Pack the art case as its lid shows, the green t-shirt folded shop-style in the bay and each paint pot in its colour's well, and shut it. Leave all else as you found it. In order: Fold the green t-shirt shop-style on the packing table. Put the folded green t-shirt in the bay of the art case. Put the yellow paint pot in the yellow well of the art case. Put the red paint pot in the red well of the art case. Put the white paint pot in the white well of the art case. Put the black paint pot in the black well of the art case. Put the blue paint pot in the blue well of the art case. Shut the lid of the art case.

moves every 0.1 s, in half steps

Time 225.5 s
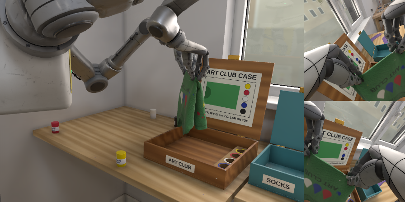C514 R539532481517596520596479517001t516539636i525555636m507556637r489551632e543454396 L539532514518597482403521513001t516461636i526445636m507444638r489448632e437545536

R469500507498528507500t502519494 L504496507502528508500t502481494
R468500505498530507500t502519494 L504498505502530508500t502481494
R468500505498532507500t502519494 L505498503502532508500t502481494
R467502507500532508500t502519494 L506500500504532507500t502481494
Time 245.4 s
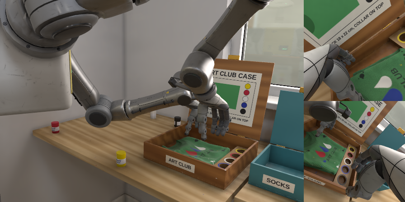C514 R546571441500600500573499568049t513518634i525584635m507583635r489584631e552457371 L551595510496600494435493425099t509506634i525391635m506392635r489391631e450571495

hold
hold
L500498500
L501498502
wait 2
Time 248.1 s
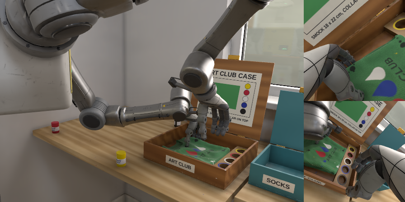C514 R546571441500600500573500568049t513518634i525584635m507583635r489584631e552457371 L549608508497600496435495425068t512490634i525406636m506404635r489407631e445573494

L494496493t500490500i500506500m500505500r500504500
L494498493t500492500i500506500m500506500r500506500
Lt500496500r500507500
L498498499t500498500i500504500m500505500r500507500
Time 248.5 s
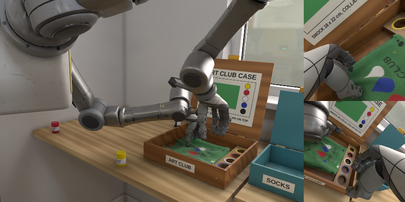C514 R546571441500600500573500568049t513518634i525584635m507583635r489584631e552457371 L548608507497600496435495425053t513481634i525413636m506410636r489413631e444574494

Li500503500m500505500r500506500
Lr500505500
Li500502500m500503500r500504500
Li500502500m500502500r500503500
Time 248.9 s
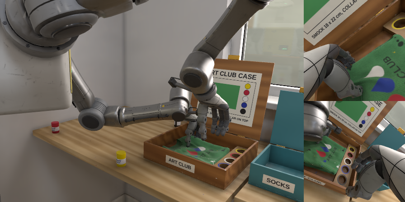C514 R546571441500600500573500568049t513518634i525584635m507583635r489584631e552457371 L548608507497600496435495425050t513481634i525415636m506415636r489420631e444574494

hold
Li500502500m500502500r500502500
hold
L498498501t499504500i500497500m500497500r500496501
L501498502t497514501i500485501m500485501r500483502
L501496504t496523500i500477500m500477500r500478502
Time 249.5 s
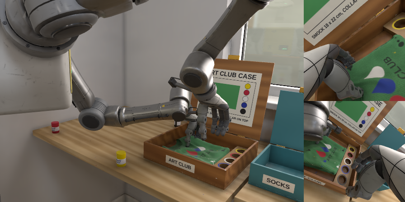C514 R546571441500600500573500568049t513518634i525584635m507583635r489584631e552457371 L549608507497600496435495425066t512490635i525407637m506408636r489410633e444574494

L501496504t497521499m500479499r500477499
L501498504i500489499r500485498
hold
L499494498m500499500
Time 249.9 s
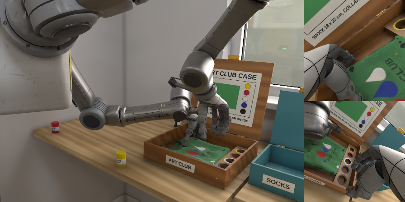C514 R546571441500600500573500568049t513518634i525584635m507583635r489584631e552457371 L549607508497600496435495425098t509506634i525392636m506391635r489392632e445573494

L499490498
L498482499
L498472499
L495464495
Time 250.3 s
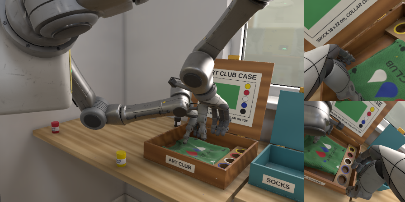C514 R546571441500600500573500568049t513518634i525584635m507583635r489584631e552457371 L549603508497600496435495425099t509507634i525392636m506391635r489391632e446573494

L492460492
L484460486503500497500
L476464480505500496500
L479476483505500496500
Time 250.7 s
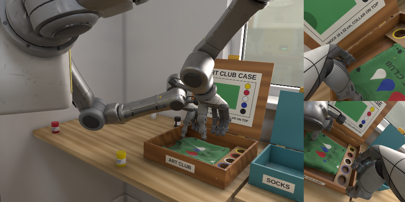C514 R546571441500600500573500568049t513518634i525584635m507583635r489584631e552457371 L546595505500600498435498424099t509507634i525392636m506391635r489391632e444574494

hold
L498498499
hold
L498498499
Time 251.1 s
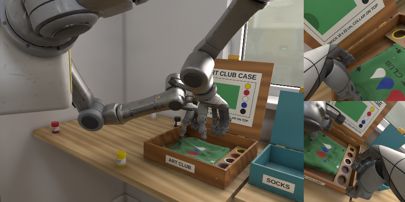C514 R546571441500600500573500568049t513518634i525584635m507583635r489584631e552457371 L545595505500600499435499424099t509507634i525392636m506391635r489391632e444574493

L490494488e499500502
L480490474501502498500e491504498
L476488465503504497500
L475490463505504496500
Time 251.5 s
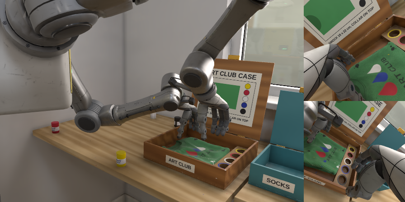C514 R546571441500600500573500568049t513518634i525584635m507583635r489584631e552457371 L541593499502600501433502426099t509507634i525392636m506391635r489391632e441575492

L476492465505502496500
L476496467503502497500
L476498467503504497500
L476498467503504497500
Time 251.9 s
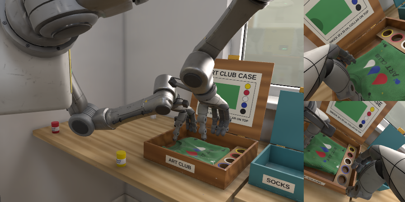C514 R546571441500600500573500568049t513518634i525584635m507583635r489584631e552457371 L537592492505600504432506427099t509507634i525392636m506391635r489391632e437578489

L476500467503502497500
L476502465501502498500
L478510467502504499500
L482516472502504499500e484506496
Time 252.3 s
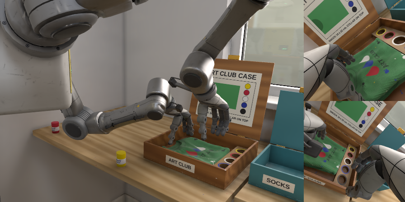C514 R546571441500600500573500568049t513518634i525584635m507583635r489584631e552457371 L532594485506600506430509429099t509507634i525392636m506391635r489391632e432580486

L487524483e487500514
L494530493e490498517
L498536501500500500500
L498538501
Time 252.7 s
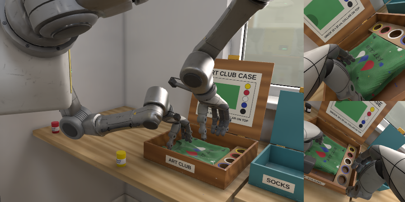C514 R546571441500600500573500568049t513518634i525584635m507583635r489584631e552457371 L531601484506600506430509429099t509507634i525392636m506391635r489391632e429581488

L498538499
L496538499
L496526499
hold
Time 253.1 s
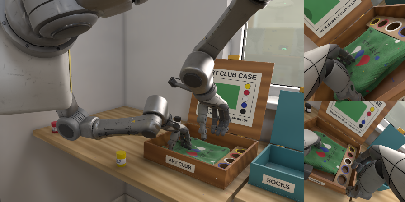C514 R546571441500600500573499568049t513518634i525584635m507583635r489584631e552457371 L531608483506600506430509429099t509507634i525391636m506391635r489391632e426581487

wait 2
Lt502488500
Lt503478501
Lt505471501
Lt504475500
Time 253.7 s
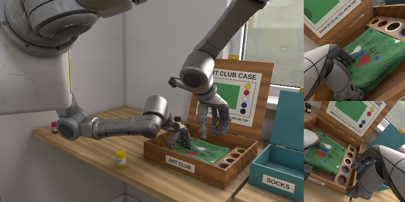C514 R546571441500600500573500568049t513518634i525584635m507583635r489584631e552457371 L531608483507600506430509429079t512487635i525391636m506391635r489391632e426582487

hold
hold
hold
hold
hold
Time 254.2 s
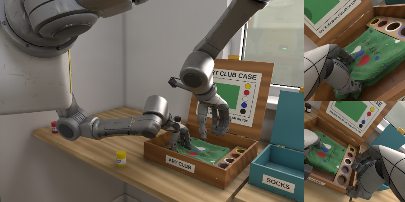C514 R546571441500600500573500568049t513518634i525584635m507583635r489584631e552457371 L531608483507600506430509429063t515471634i525391636m506391635r489391632e426582487

Lt496523499i500510500m500513500r500511500
Lt496527499i500507500m500509500r500509500
L501496502t496526499i500503499m500503500r500503500
L501492504t497517499i500494499m500493500r500493500
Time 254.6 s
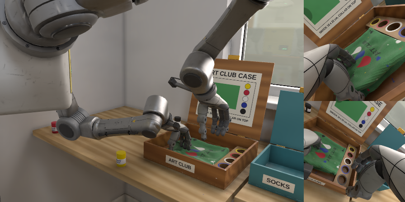C514 R546571441500600500573500568049t513518634i525584635m507583635r489584631e552457371 L531607484507600506430509429083t511498634i525398635m506398635r489398632e426581487

L501482504t498511500i500493500m500492500r500491500
L501470502
L501458504e520492511
L506448507
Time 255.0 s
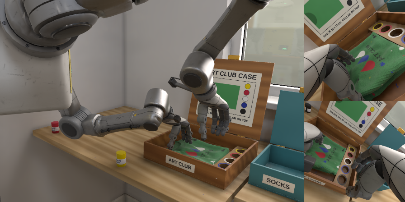C514 R546571441500600500573499568049t513518634i525584635m507583635r489584631e552457371 L532600485507600506430509429099t509507634i525391636m506392635r489391632e428581488

L521450515497498503500
L540456524495496505500
L565470534492496508500e581464529
L585484543490496509500e591450545
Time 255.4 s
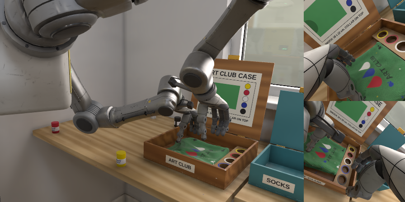C514 R546571441500600501573499568049t513518634i525584635m507583635r489584631e552457371 L543593491502600501431502427099t509507634i525391636m506392635r489391632e441576491

L590496548491492507500e587448530
L587502542493492504500
L569504533495496504500
L546506523e541470513
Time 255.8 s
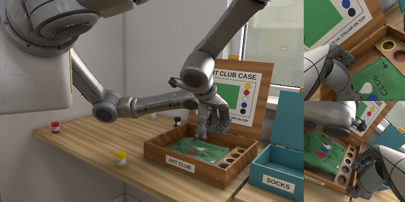C514 R546571441500600500573500568049t513518634i525584635m507583635r489584631e552457371 L560594499496600496434495425099t509507634i525391636m506392635r489391632e457566495

L522504513499498498500e519480517
hold
hold
hold
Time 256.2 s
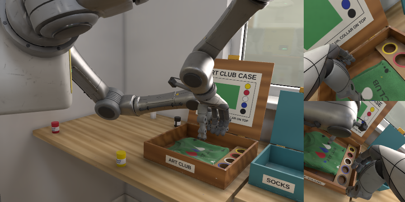C514 R546571441500600500573499568049t513518634i525584635m507583635r489584631e552457371 L562594500497600496435495424099t509507634i525391636m506392635r489391632e459564497

hold
hold
L499512498
L499524496
L499528496
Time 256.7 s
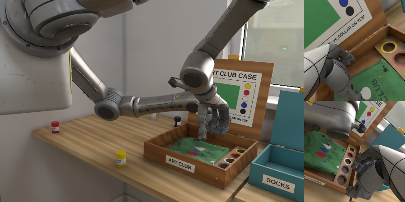C514 R546571441500600500573500568049t513518634i525584635m507583635r489584631e552457371 L562597500497600496435495424099t509507634i525391636m506392635r489391632e459564497

L499528498
L499530498
L498530499
L498528499
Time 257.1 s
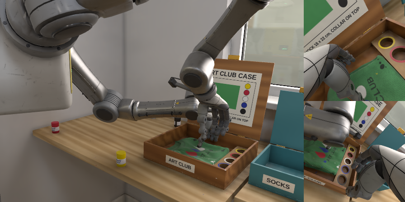C514 R546571441500600500573500568049t513518634i525584635m507583635r489584631e552457371 L562604499497600496435495424099t509507634i525391636m506392635r489391632e458566495

L498528499e500496508
L498516499e501494512
hold
L498498499
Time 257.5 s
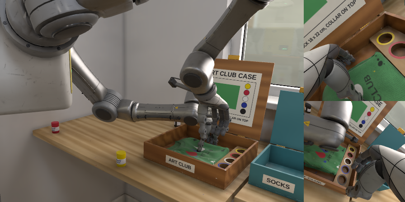C514 R546571441500600500573500568049t513518634i525584635m507583635r489584631e552457371 L562608499498600496435495424099t509507634i525391636m506392635r489391632e457566496

hold
Li501501500m500508500r500506500
Li501510502m500517500r500517502
Li503517503m501514501r499517502
Li502517502m501511501r499516500
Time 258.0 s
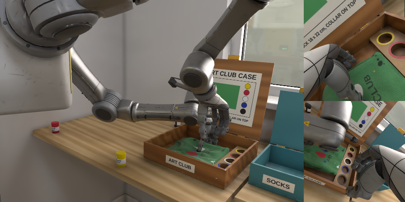C514 R546571441500600500573500568049t513518634i525584635m507583635r489584631e552457371 L562608499498600496435495424087t509507634i526401638m506406636r489405633e457566496

Li500517501m501511501r500516499
Li498517500m500511501r500515499
Li498515499m500511500r500513499
Lm499512499r500511499
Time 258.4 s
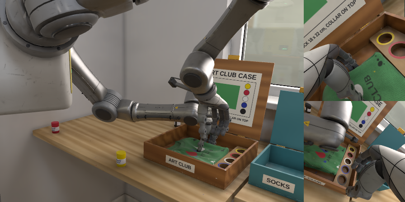C514 R546571441500600500573499568049t513518634i525584635m507583635r489584631e552457371 L562608499498600496435495424070t509507634i526422638m507418637r488423632e457566496

Li500505499m499512499
Li500504498
Li500504498
hold
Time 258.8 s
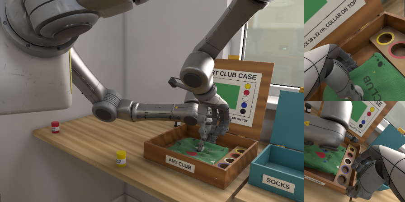C514 R546571441500600500573500568049t513518634i525584635m507583635r489584631e552457371 L562608499498600496435495424061t509507634i525429636m506430636r488430631e457566496

hold
hold
Lt501491501i500490501m500490500r500489501
Lt502485500i500476500m500477499r500481501
L498496499t502490500i500474500m500478500r500475500
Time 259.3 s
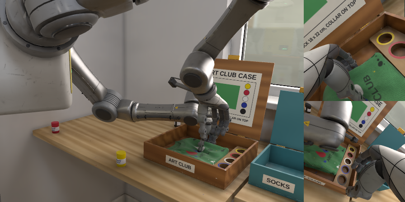C514 R546571441500600500573500568049t513518634i525584635m507583635r489584631e552457371 L562608499498600496435495424063t510499635i525420636m506420636r488420632e457566496

L500492500t500500499i499479499m500480500
L500486500t499508499i499486499m500485499r500483499
L498478499t498510500i500489500m500486500r500486499
L496468499t499508500i500492500m500490500r500489499
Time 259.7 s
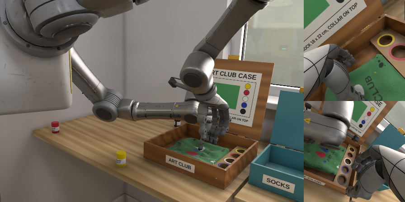C514 R546571441500600500573500568049t513518634i525584635m507583635r489584631e552457371 L562606499498600496435495424090t510502634i525395635m506396635r488396632e458565497

L496460499m500495500
L493454498
L488452493
L467456480500502500500
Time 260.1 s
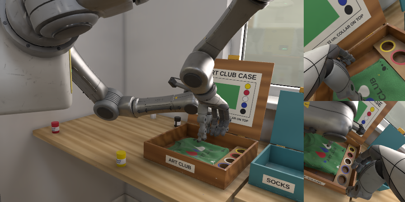C514 R546571441500600500573500568049t513518634i525584635m507583635r489584631e552457371 L561596499498600496435496424099t509506634i525391635m506391635r488391631e458564498

L447462467502502499500e476514505
L437472461502502499500
L435480460502502499500
L435488460502504499500
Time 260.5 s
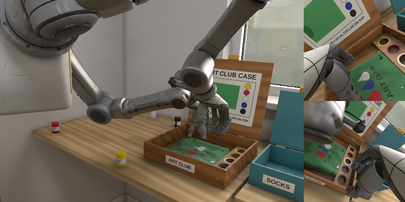C514 R546571441500600500573499569049t513518634i525584635m507583635r489584631e552457371 L549590491500600497434498425099t509506634i525391635m506391635r488391631e451569497

L435496460
L434498458502502501500e462520492
L434496456502504501500
L432498457502504499500
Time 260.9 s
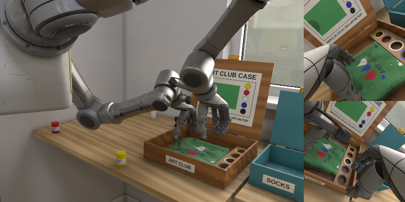C514 R546571441500600500573500568049t513518634i525584635m507583635r489584631e552457371 L535589482500600499432500427099t509506634i525391635m506391635r488391631e441574495

L437500459502502499500
L460500474
L485500490
hold
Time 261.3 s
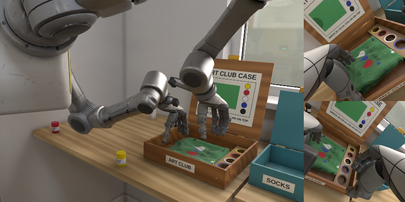C514 R546571441500600501573499568049t513518634i525584635m507583635r489584631e552457371 L526589476501600500431501427098t509506634i525391635m506391635r488391631e436577493

hold
hold
hold
L479498485t500497500i500503500m500503500r500505500
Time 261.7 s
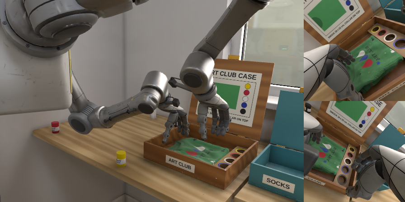C514 R546571441500600500573500568049t513518634i525584635m507583635r489584631e552457371 L526589476501600500431500427098t509506634i525391635m506391635r488391631e436577493

L461500473500498500500t501494500i500507500m500507500r500508500e483508490
L458500468t501491500i500509500m500510500r500511500e480510489
L460498470500498500500t502490500i500510500m500511500r500506500e486510485
L465500470500496500500t500497500i500501500m500501500r500504500e485510483
